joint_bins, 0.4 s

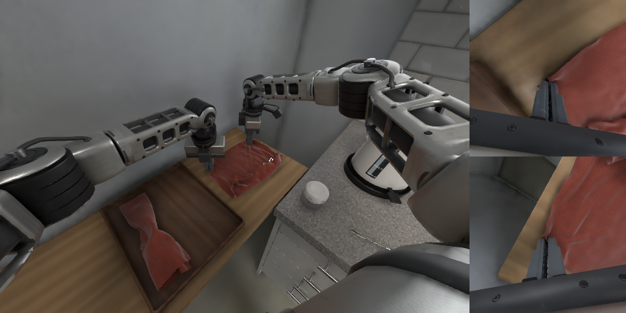R joints 88 32 -110 55 -78 71 -47, 576 -277 13, 2 3 -100, -93 37 0, 4. L joints 77 -10 -91 50 -103 81 40, 500 -96 14, 6 -2 -100, -37 -93 0, 2. Torso joints 478. Base. Head -22 45. Camera 114 -30 444, 66 -27 -71, -38 -93 0

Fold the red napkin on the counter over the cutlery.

128 129 128 131 127 127 130 0 127 127 128 128 128 127 129 7 128 128 128 128 128 128
